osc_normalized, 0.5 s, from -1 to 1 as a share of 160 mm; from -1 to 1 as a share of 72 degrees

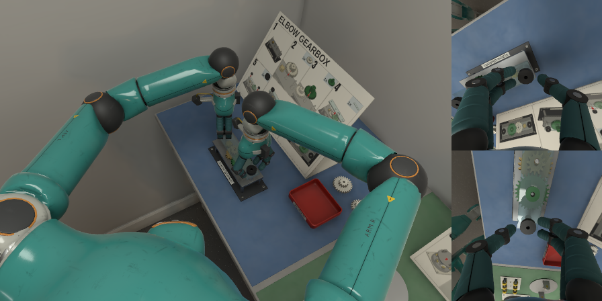R 462 -30 109, -1 2 -100, 86 -51 -1, 35, tips 0 -27 146, 12 25 146, -12 25 146. L 567 89 109, 0 1 -100, 93 38 0, 35, tips 0 26 145, 12 -26 147, -12 -25 147. Base. Camera -32 -160 895, 54 22 -81, 37 -93 -1

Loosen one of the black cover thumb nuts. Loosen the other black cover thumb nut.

[0.007, 0.005, 0.000, -0.004, 0.014, -0.794, 0.44, 0.000, 0.000, 0.000, 0.000, 0.000, 0.000, 0.000, 0.000, 0.000, 0.000, -0.015, 0.000, -0.004, 0.001, -0.793, 0.44, 0.000, 0.000, 0.000, 0.000, 0.000, 0.000, 0.000, 0.000, 0.000, 0.000, 0.000, 0.000]
